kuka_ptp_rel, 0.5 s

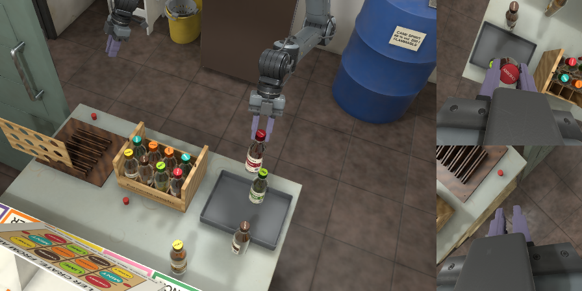R joints -11 27 -13 115 -36 -73 73, 407 -252 1125, 39 -8 -92, -21 -98 0, 15. L joints -24 3 19 133 2 -85 22, 343 419 1226, 37 29 -88, 61 -79 0, 29. Torso joints 788. Base. Camera 968 822 2134, -45 -40 -80, -73 68 6

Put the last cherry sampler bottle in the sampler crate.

R: PTP_REL {A1 -0.03, A2 -0.01, A3 0.13, A4 0.02, A5 -0.10, A6 0.00, A7 -0.02}
L: PTP_REL {A1 5.95, A2 16.15, A3 -23.50, A4 -1.75, A5 -2.23, A6 -2.84, A7 16.68}
L: GRIP(18.2)
